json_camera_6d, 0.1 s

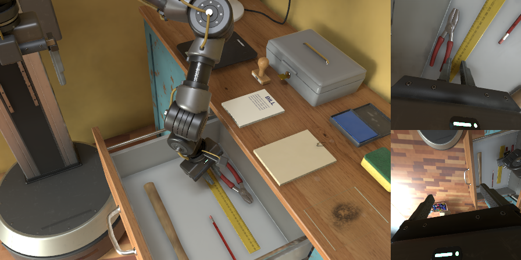R -295 -76 633, 0 69 72, 90 -31 30, 110. L 52 134 1049, 37 58 73, -69 69 -20, 21. Camera 904, 0 -69 -72
{"right": {"position": [-0.295, -0.076, 0.633], "rotation": [-0.431, -0.654, 0.622, 0.902, -0.310, 0.300], "gripper": 0.110}, "left": {"position": [0.052, 0.134, 1.049], "rotation": [0.618, 0.434, -0.656, -0.694, 0.693, -0.195], "gripper": 0.021}}

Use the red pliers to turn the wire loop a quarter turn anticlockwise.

{"right": {"position": [-0.295, -0.077, 0.633], "rotation": [-0.431, -0.653, 0.622, 0.902, -0.310, 0.300], "gripper": 0.110}, "left": {"position": [0.072, 0.137, 1.065], "rotation": [0.584, 0.451, -0.675, -0.728, 0.659, -0.189], "gripper": 0.021}}
